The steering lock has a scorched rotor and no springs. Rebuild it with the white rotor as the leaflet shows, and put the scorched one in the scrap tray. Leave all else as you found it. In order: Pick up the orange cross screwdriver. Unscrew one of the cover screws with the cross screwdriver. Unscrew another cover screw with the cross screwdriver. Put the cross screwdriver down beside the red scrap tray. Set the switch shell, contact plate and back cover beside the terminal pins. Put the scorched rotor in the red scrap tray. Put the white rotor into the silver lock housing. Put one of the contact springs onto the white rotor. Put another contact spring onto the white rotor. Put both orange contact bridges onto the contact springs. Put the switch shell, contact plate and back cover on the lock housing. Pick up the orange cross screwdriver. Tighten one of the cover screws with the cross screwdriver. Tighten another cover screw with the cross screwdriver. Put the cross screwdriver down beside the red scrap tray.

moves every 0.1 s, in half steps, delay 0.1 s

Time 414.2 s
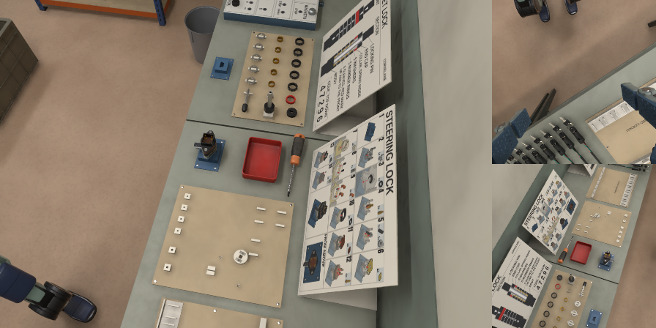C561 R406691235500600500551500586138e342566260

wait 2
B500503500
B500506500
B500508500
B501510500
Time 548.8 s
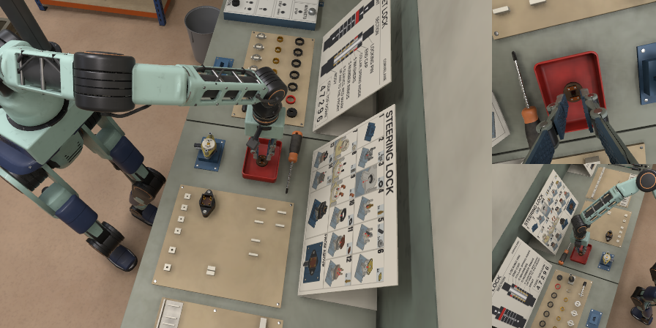C561 R517726386500600500401500513024e449613352

R498520499
R500514500
R500508500
R500508500500500500497
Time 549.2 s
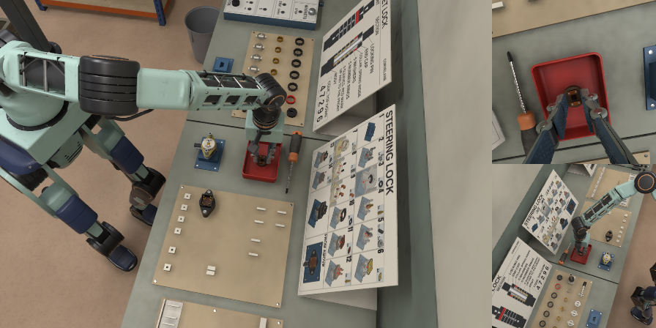C561 R517730386500600500401500512024e450615352

R500508500500500500490
hold
R500506500500500500483
hold
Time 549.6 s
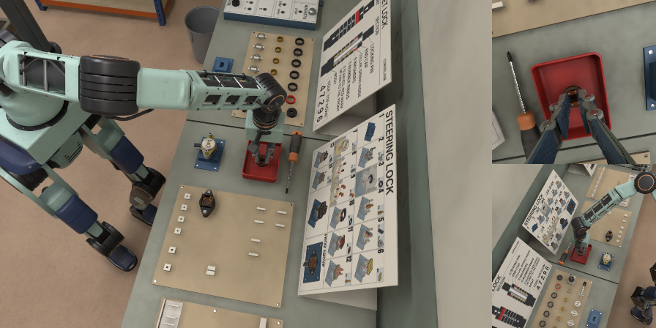C561 R517730386500600500401500512016e450615352

hold
hold
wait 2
R500492500
R496474502
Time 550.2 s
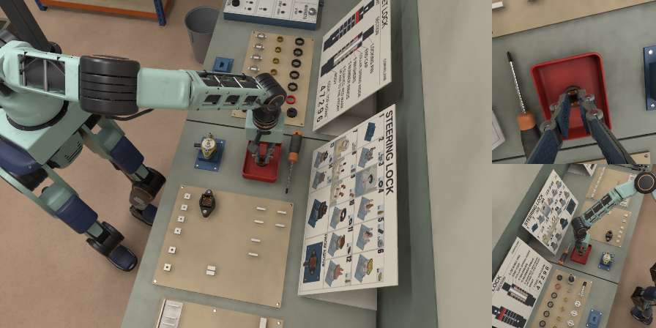C561 R517730386500600500401500512015e450615352

R483446504
R464430505
R438430510e452434485
R419442514
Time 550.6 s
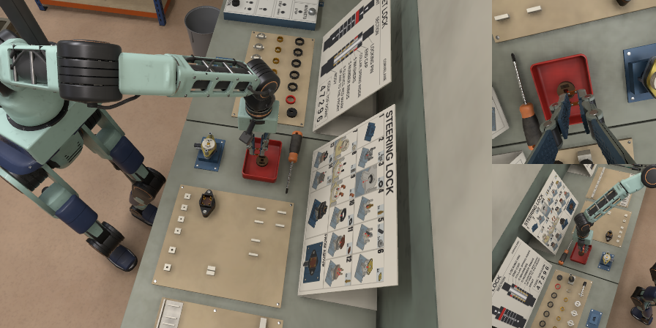C561 R511718387501600500401501513015e445606352

R405458518
R399476518
R399498518502502504500
R406514517e466468500
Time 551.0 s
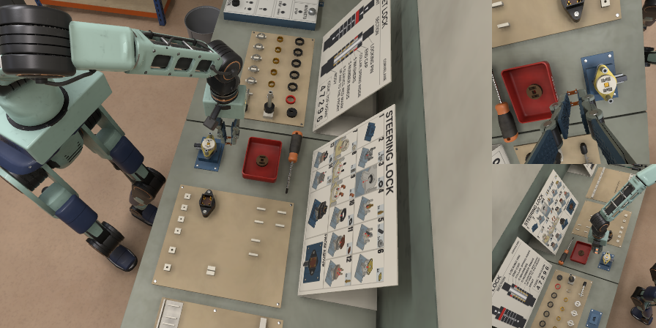C561 R490711391501600499401501513015e433591350

R437526512e487490499
R468530507e504504498
R489522504e507508498
R496508502e503504500
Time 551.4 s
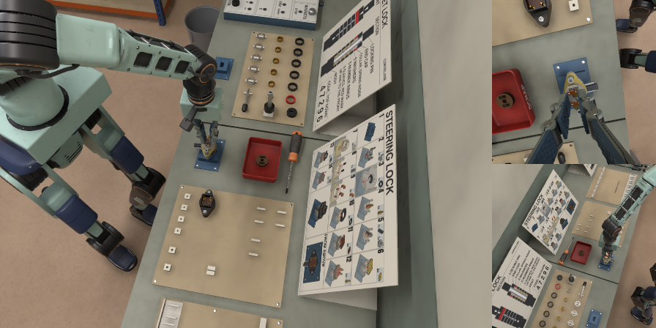C561 R478716393500600500401500513015e429587350

hold
hold
hold
R501504498498498499500
R501508498
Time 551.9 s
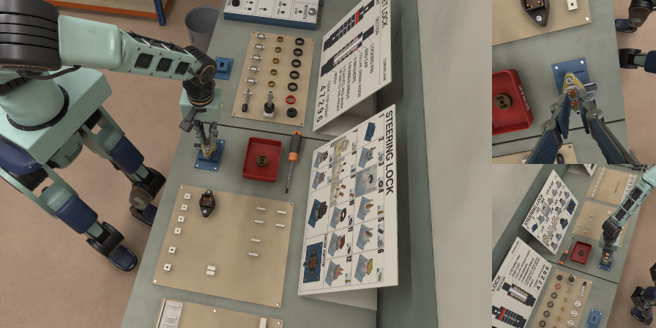C561 R478716393500600500401500513015e429587350

R500510500
R500508500
hold
hold
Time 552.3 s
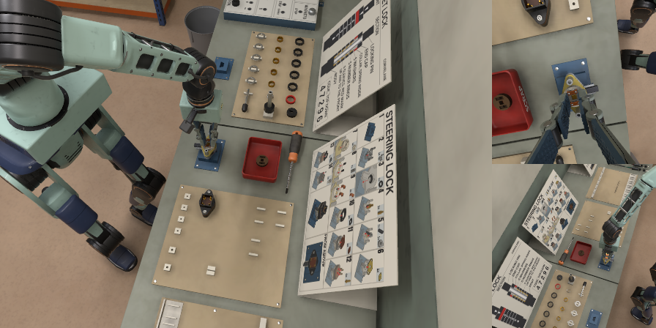C561 R478718393500600500401500512015e430588351

R499504502
R497502503
hold
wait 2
R501500498
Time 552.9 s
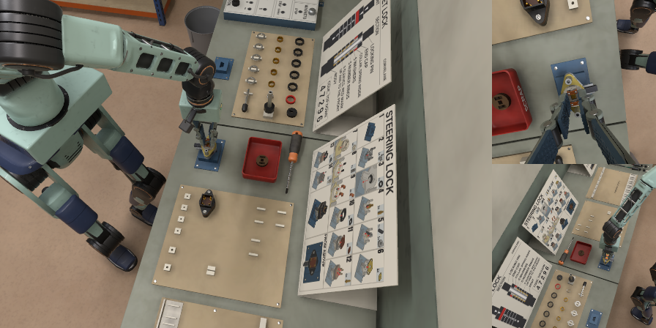C561 R478718393500600500401500512015e430588351

hold
hold
hold
R500502500
R501502498
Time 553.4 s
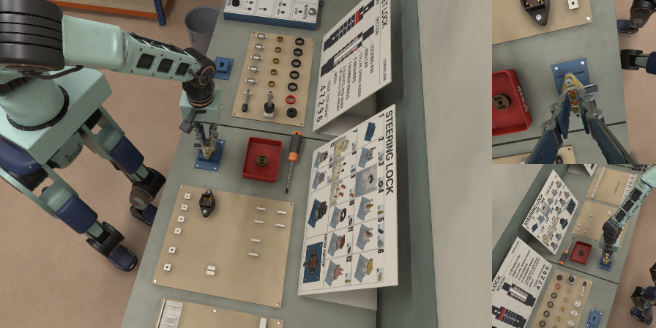C561 R478718393500600500401500512015e430588351

R501502498
hold
hold
R500500500500500500514
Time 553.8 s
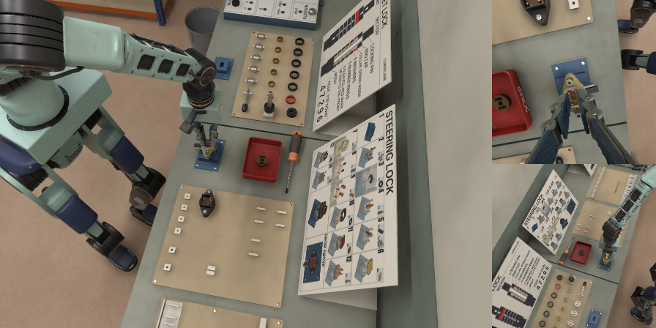C561 R478718393500600500401500512015e430588351

R500500500500500500508
hold
hold
R500498500500500500517
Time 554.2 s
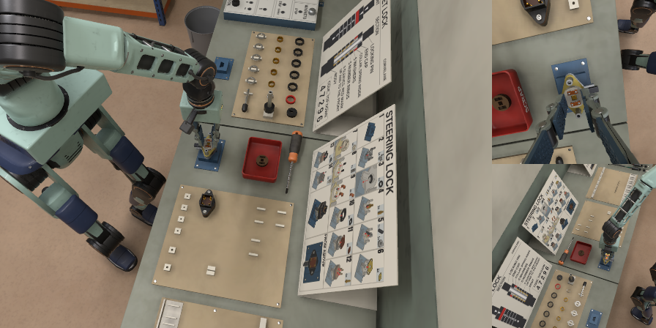C561 R478718393500600500401500512024e430588351

R500486500
R500474500
R499470502
R500474500
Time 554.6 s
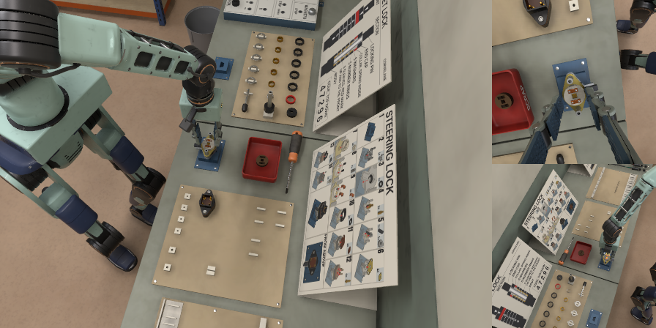C561 R478715393500600500401500512041e429586351

R500486500
R500496500
hold
hold
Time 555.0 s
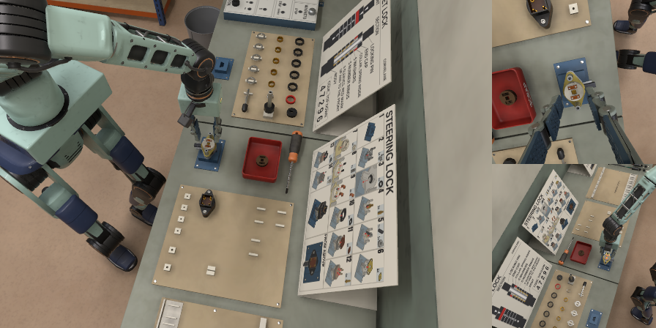C561 R478712393500600500401500512041e427584351

R499486489500500500520
R501472474
R501470448
R502478422e458500460
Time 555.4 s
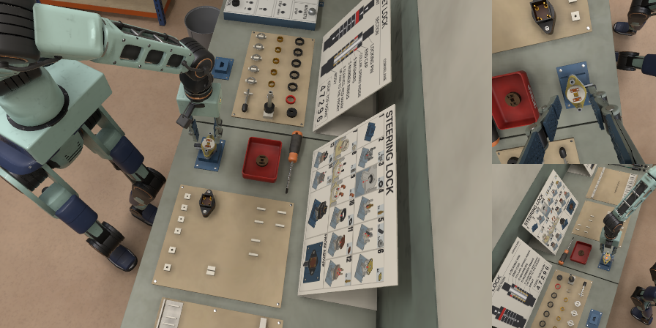C561 R478708389500600500401500512052e424583350

R501494408
R499510406
R501524411
R501536413
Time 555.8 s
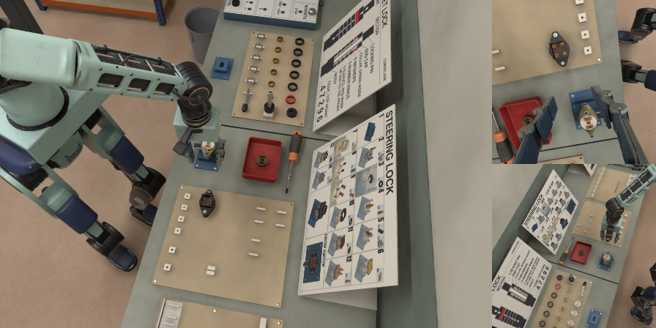C561 R478707369500600500401500512061e415584341

R500546421
R500552433
R501548453
R500538476
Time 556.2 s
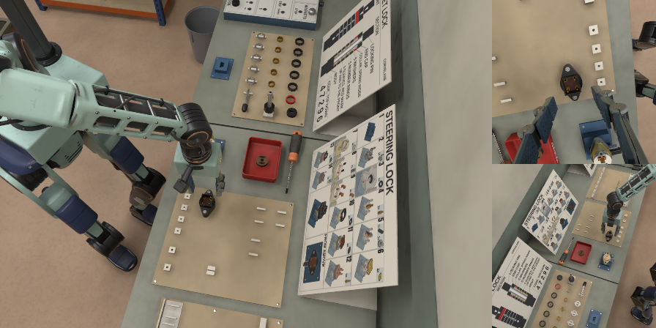C561 R478718353500600500401500512061e414591333

R499520492e504514490
Re501508493
hold
R502498501500500500500
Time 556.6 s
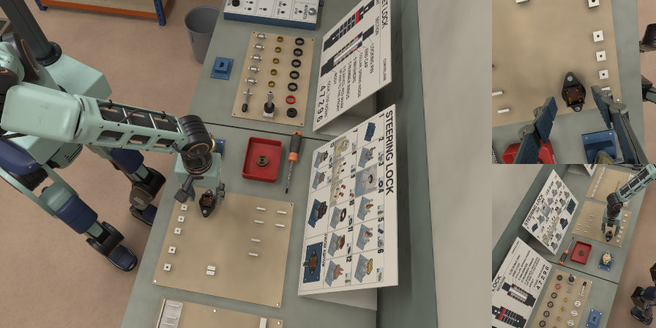C561 R478722351500600500401500513061e415595331

hold
R500502500500500500497
R500516500500502500500
R500532500500504500500
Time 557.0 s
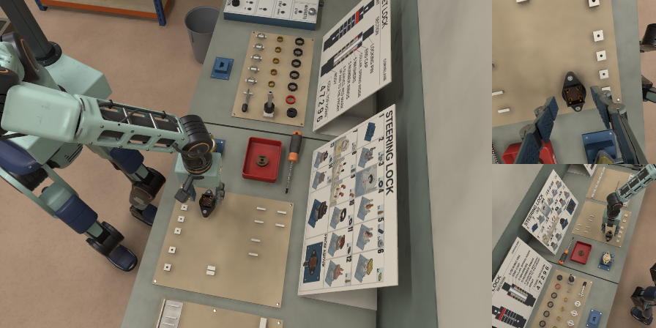C561 R478722351500600500401500513058e415595331

R500536500500504500500
R500534500
R500528500
R500522500
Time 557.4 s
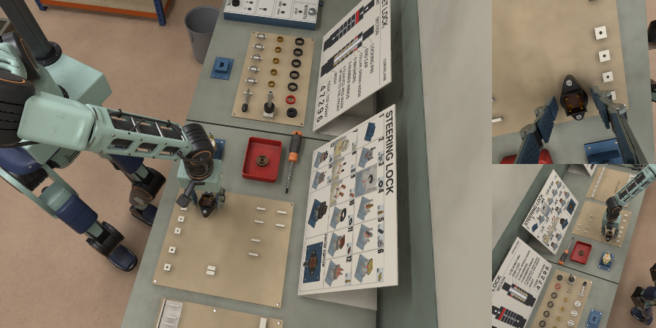C561 R478730351500600500401500515058e419598330

R500512500
hold
hold
R500500500500500500460
R500500500500500500460
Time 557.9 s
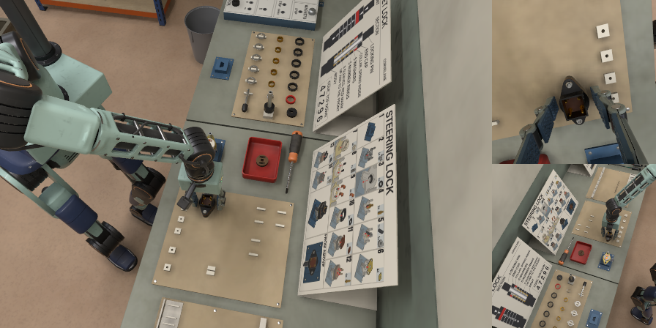C561 R478732351500600500401500515058e420600330

R500500500500500500460
R500500500500500500460
R500500500500500500490
R500500500500500500490
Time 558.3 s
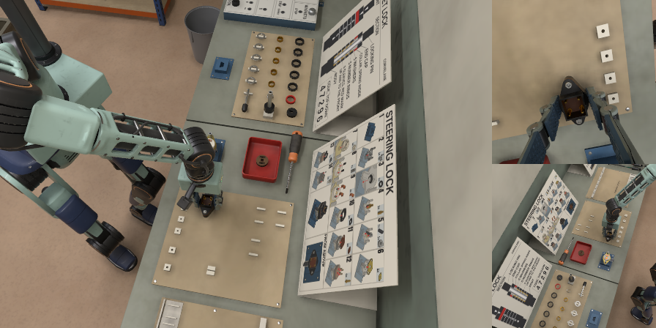C561 R478732351500600500401500515043e420600330

R500500500500500500490
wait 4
R499480502
R500460506
R499438523
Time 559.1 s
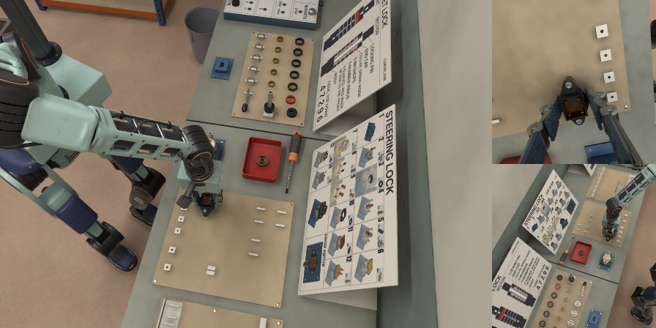C561 R478729351500600500401500515043e419599330

R500424543
R500428564
R499442584e501464535
R500458598
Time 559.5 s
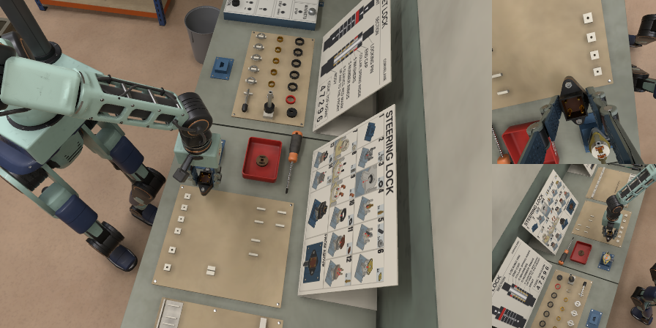C561 R478714362500600500401500515043e416589336

R500474603
R502494605
R501510599
R499524571503498500500
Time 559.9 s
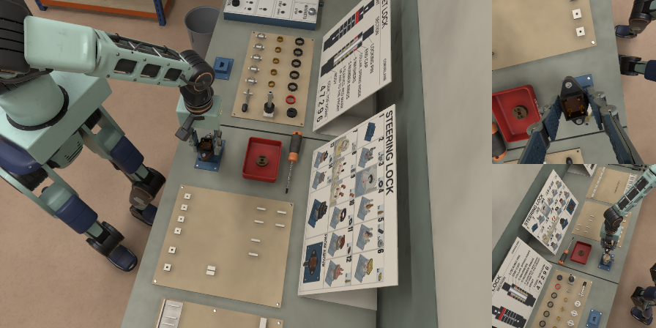C561 R478710385500600499401500515043e421584346

R499528541
R498520517
hold
hold
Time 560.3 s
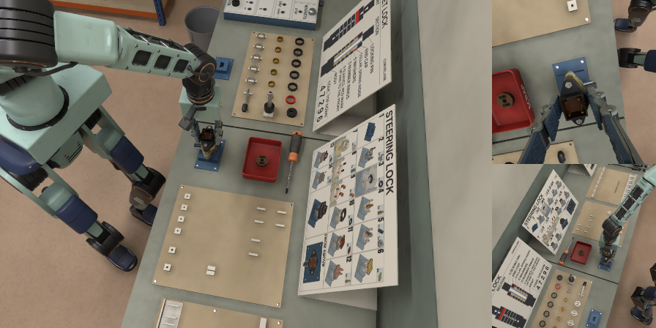C561 R478715393500600501401500514043e428586351

hold
hold
R502506501
R502512501e510510498
R502512501497498500500e510510498
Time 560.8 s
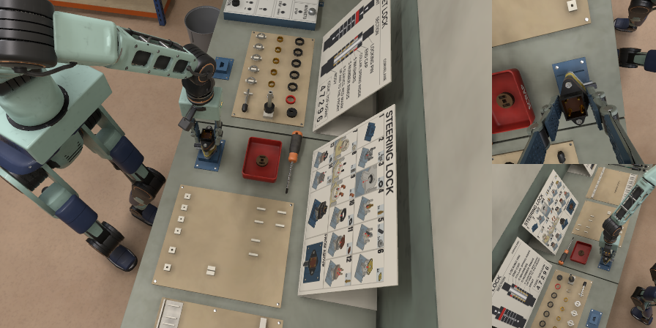C561 R478715393500600501401500514043e429586351

R500510500e507508498
R500506500500500500500e503502500
hold
hold
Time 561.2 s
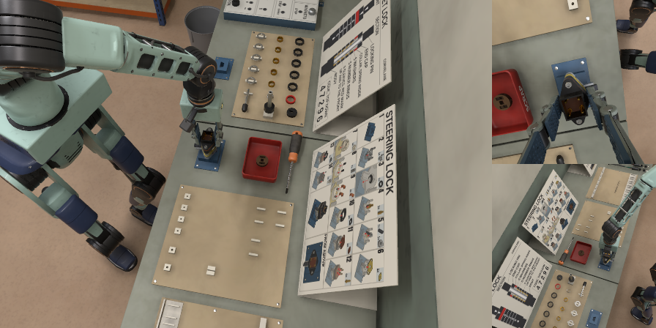C561 R478717393500600500401500513043e430588350

hold
R500508500
R500514500
R502516501
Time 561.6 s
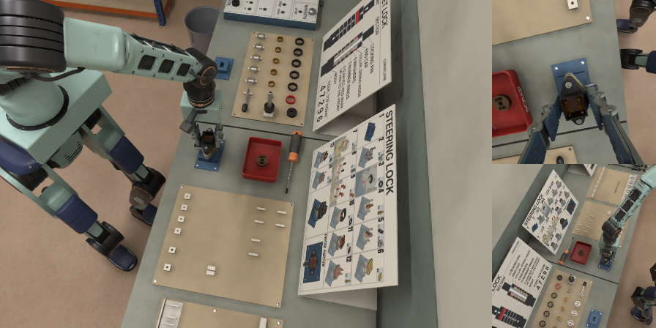C561 R478718393500600500401500513043e431588350

R500516500
R500510500
hold
hold
hold
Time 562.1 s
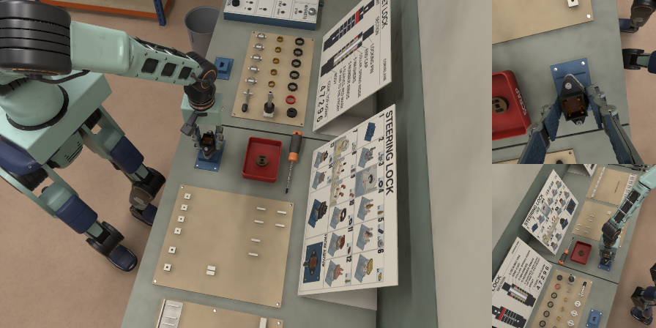C561 R478721393500600500401500514043e432590351

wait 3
R500504500500500500515
hold
R500502500
hold
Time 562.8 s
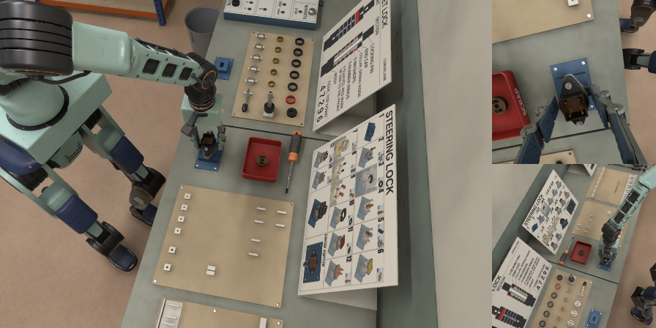C561 R478721393500600500401500514058e433590351

R500488500
R500468500
R500454500
R500452500
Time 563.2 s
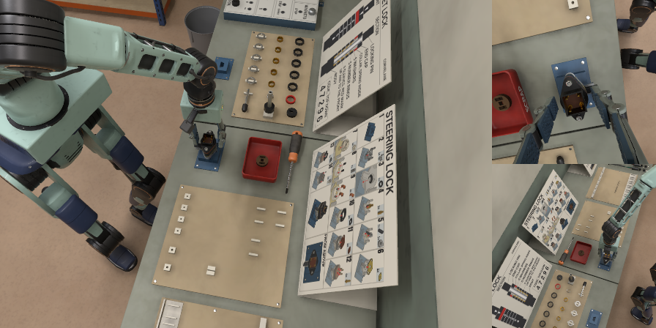C561 R478717393500600500401500513058e431588351

R500464500
hold
R500498500
hold
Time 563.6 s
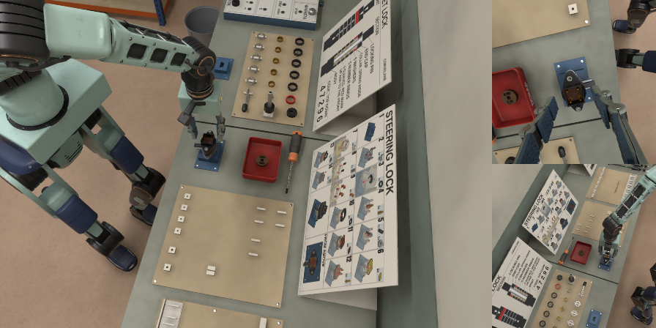C561 R478710393500600500401500514058e426584351

hold
R517484502500500500488
R538470502500502500500
R570470502500504500500
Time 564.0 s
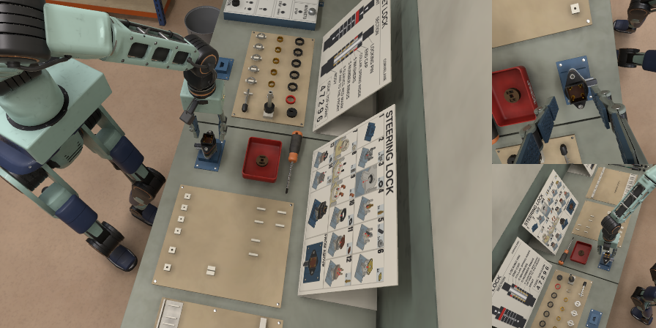C561 R481708393500600500401500514054e426584351

R592478503500504500500e543538503
R607488505500504500500e556550506
R608498507500504500500
R608508507500504497500
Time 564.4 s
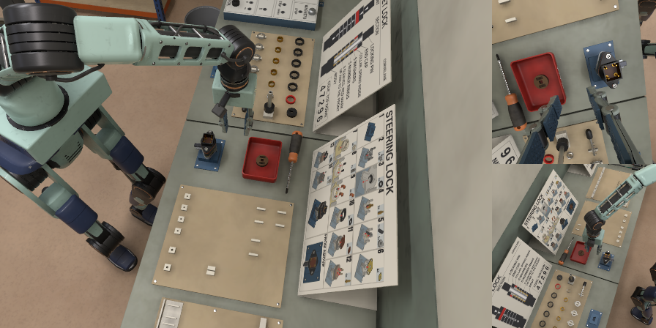C561 R501704394499600500401499517046e435591352

R608516507500504497500
R604524505498504499500
R604532505498504499500
R601542506498504496500
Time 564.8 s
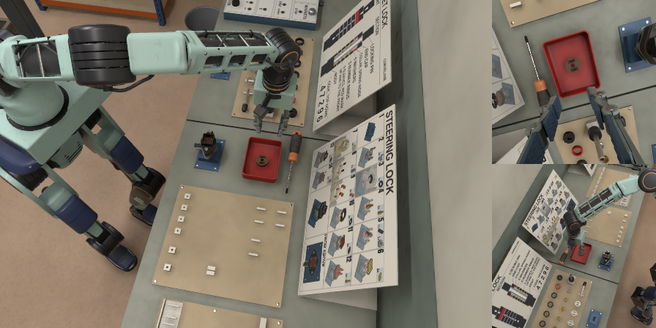C561 R524708395498600500402498520046e449605359

R590548504498504496500
R565548504498504496500
R538542502
R518524500
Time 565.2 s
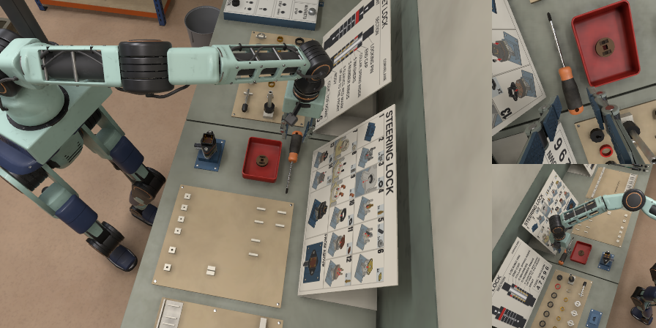C561 R541718396498600500403498523046e461623370

hold
hold
hold
R502514510501500498490
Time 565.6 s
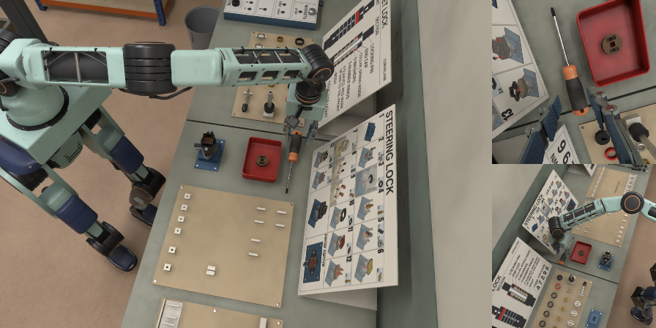C561 R542719396500600500403500523046e462625372

R503528521e508522507
R501540520500498500500e509530508
R501542511
R500536506
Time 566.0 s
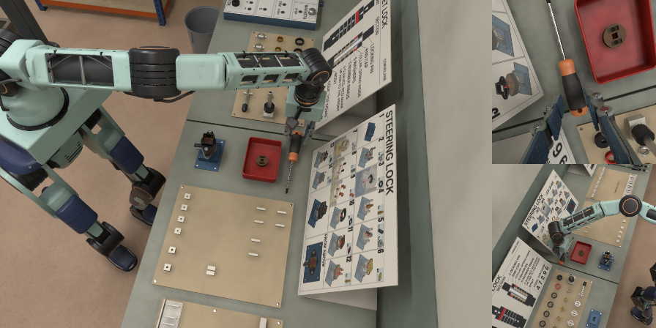C561 R542726400500600500402500522036e463629373

R500530503
R500524500
R500520500
R500512500
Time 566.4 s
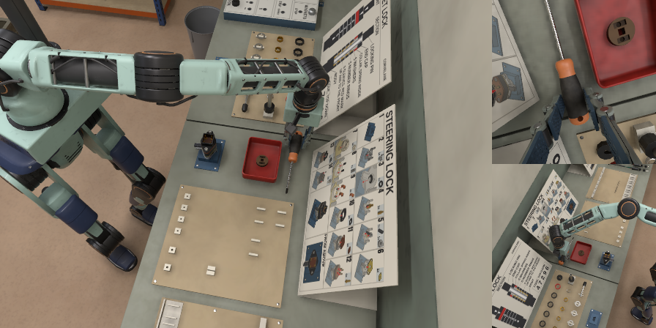C561 R542732400500600500402500522036e464633374

hold
hold
hold
R500500500500500500464
hold
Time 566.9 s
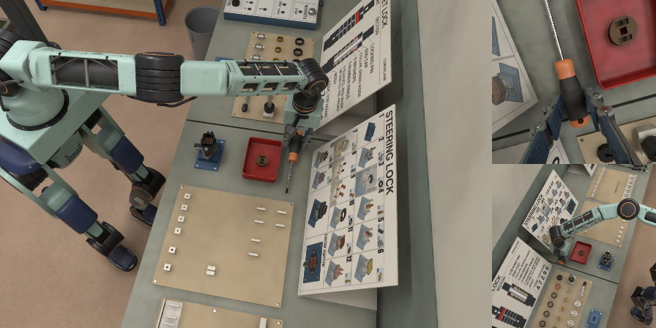C561 R542733400500600500402500522036e464634374

hold
hold
hold
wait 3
R502490501
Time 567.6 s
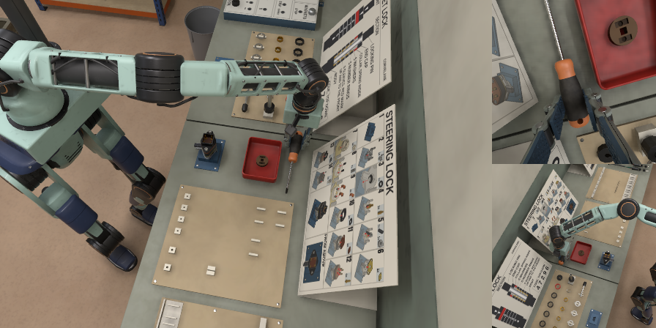C561 R542733400500600500402500522032e464634374

R501480498
R504484490
R507498482500502500500
R506512487
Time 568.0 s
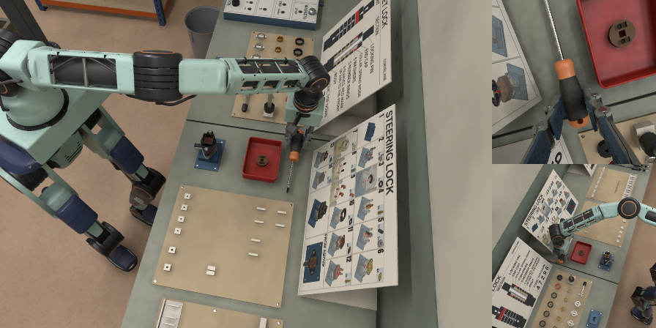C561 R543730399500600500402500522032e464633374

R502518494
R500512500
hold
hold
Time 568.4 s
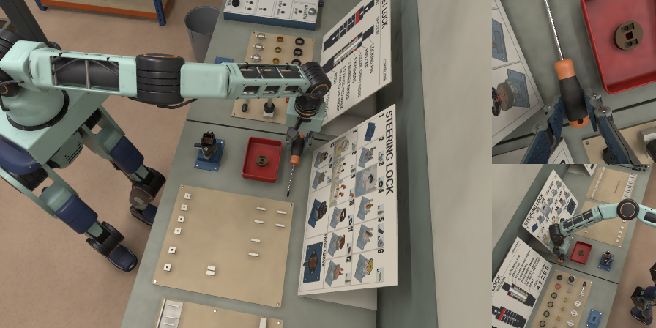C561 R544733398500600500403500523032e464635374

R500500500500500500514
R500500500500500500508
hold
hold
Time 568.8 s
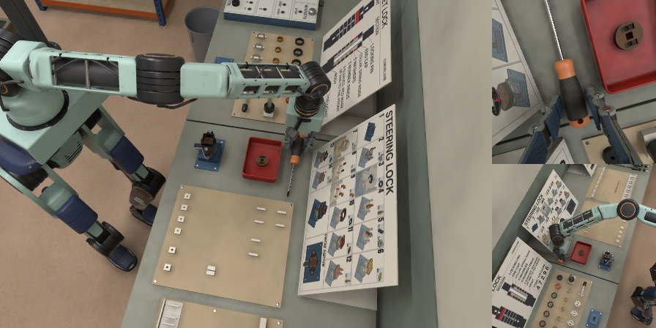C561 R544733398500600500403500523040e464635374

R500498500
R500486500
R500468500500500500506
R501450498
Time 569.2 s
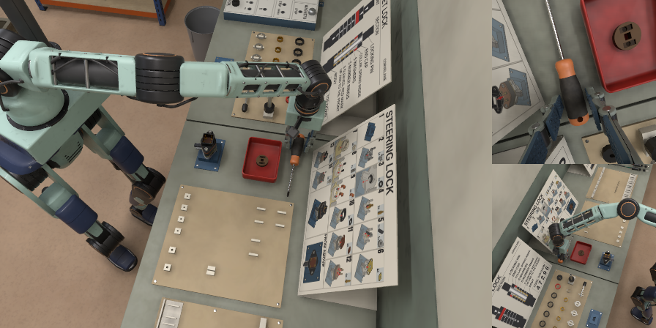C561 R544731398500600500403500523040e464634374

R498444496
R498454490
R496472486
R496488489
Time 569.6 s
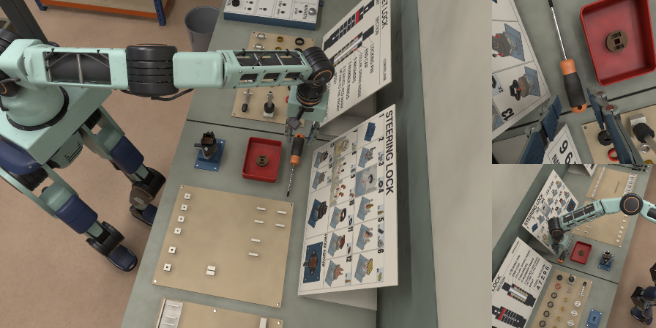C561 R543721396501600500403501523046e462627372

R498496496
hold
hold
R500516500500500500494
R500532500
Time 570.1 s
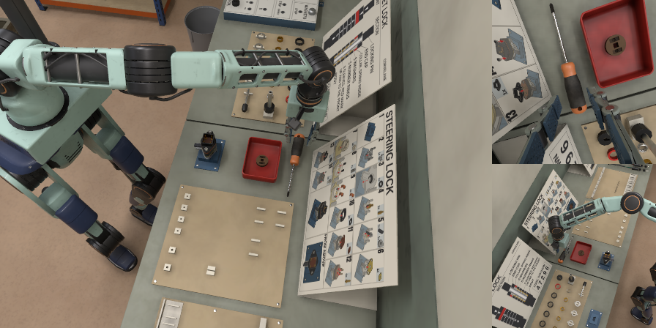C561 R543720395500600500403500523046e462626371

R502542501e507532498
R502540501e504528498
R500534500
R500526500500500500500
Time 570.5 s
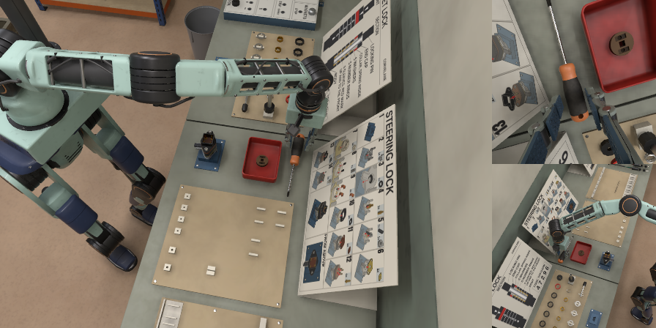C561 R543728395500600500403500523040e463631372

R500524500
R500520500
R500510500
hold
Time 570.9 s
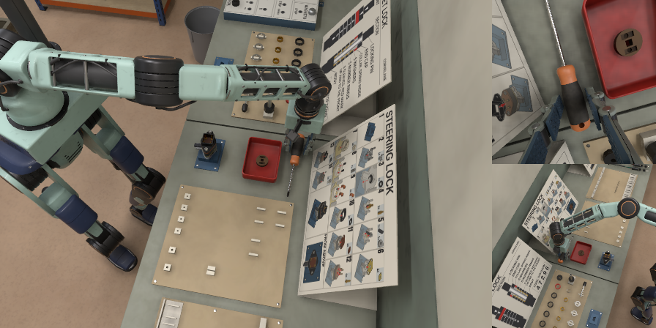C561 R543733395500600500403500523040e464635372

R498500499500500500488
hold
hold
hold
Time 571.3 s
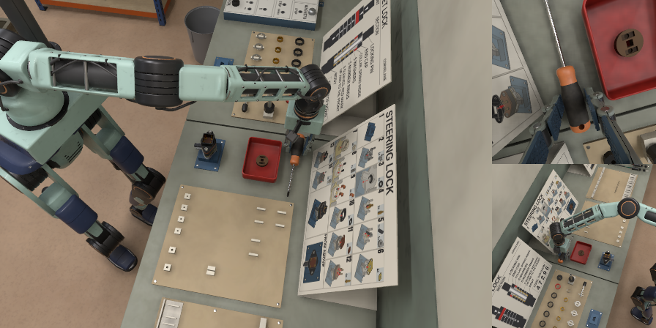C561 R543733395500600500403500523033e463635372

hold
R502500501500500500494
hold
R500500500
